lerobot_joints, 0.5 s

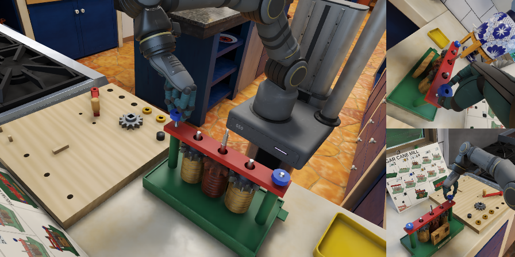R joints 19 34 6 59 33 93 -99, 526 -19 179, 0 0 -100, 8 100 0, 14, tips 13 21 104, 12 57 105, 5 37 53. Torso joints 532. Base. Camera 846 267 471, -63 -48 -61, -67 74 11
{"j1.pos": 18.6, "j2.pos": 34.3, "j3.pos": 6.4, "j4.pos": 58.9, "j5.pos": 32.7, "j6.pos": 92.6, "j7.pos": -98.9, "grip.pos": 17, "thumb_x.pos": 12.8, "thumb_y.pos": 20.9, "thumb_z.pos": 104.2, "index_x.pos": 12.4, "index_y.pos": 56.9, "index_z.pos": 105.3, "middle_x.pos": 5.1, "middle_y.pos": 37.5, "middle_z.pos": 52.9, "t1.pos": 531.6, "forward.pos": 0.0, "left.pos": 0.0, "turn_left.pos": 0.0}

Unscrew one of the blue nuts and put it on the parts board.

{"j1.pos": 18.5, "j2.pos": 35.1, "j3.pos": 6.6, "j4.pos": 55.0, "j5.pos": 32.9, "j6.pos": 95.5, "j7.pos": -96.9, "grip.pos": 0, "thumb_x.pos": 13.4, "thumb_y.pos": 31.8, "thumb_z.pos": 102.0, "index_x.pos": 14.6, "index_y.pos": 44.8, "index_z.pos": 102.1, "middle_x.pos": 5.1, "middle_y.pos": 37.5, "middle_z.pos": 52.9, "t1.pos": 531.6, "forward.pos": 0.2, "left.pos": 0.0, "turn_left.pos": 0.0}
